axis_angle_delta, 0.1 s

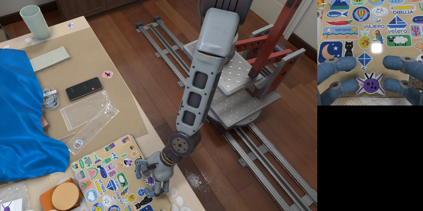R 876 362 47, 57 2 -82, 1 -100 -1, 34, tips 18 -25 131, 18 25 130, -18 27 131, -18 -27 131. Camera 931 542 850, -27 -46 -85, -87 50 0

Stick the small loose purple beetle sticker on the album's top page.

position: 0.0 0.1 0.1; rotation: 0.38 -0.28 -0.88 0.1; thumb: 0.0 0.0 0.0; index: 0.0 0.0 0.0; middle: 0.0 -1.2 -0.5; ring: 0.0 1.2 -0.5
